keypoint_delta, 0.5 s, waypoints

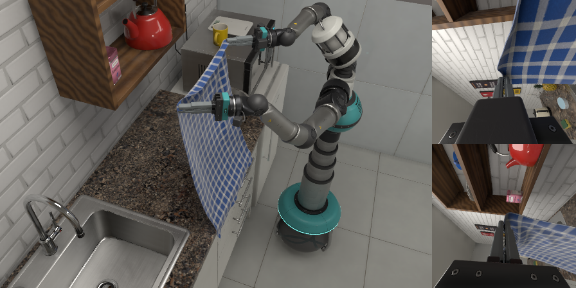R 51 752 1308, -96 -7 -27, -6 100 -2, 2. L -98 755 926, -99 -5 -14, -6 100 0, 2. Camera 2241, 0 70 72, 100 0 0

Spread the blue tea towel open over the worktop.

R498490502501506497502497497 L498488502500499496499508496
